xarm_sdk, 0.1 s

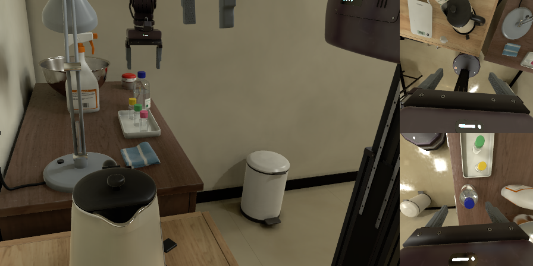R 441 -633 164, 0 0 -100, 100 3 0, 91. L 460 18 397, -8 8 -99, 16 -98 -9, 110. Camera 654 553 453, -32 -86 -41, -95 32 7
right.set_servo_cartesian([441.0, -633.3, 163.8, 179.9, 0.1, 91.7])
right.set_gripper_position(700)
left.set_servo_cartesian([459.7, 17.5, 396.8, -175.0, 3.9, 9.4])
left.set_gripper_position(850)

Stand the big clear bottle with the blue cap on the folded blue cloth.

right.set_servo_cartesian([444.6, -631.3, 146.6, 179.9, 0.1, 91.7])
left.set_servo_cartesian([459.4, 17.6, 396.9, -175.0, 3.9, 9.4])
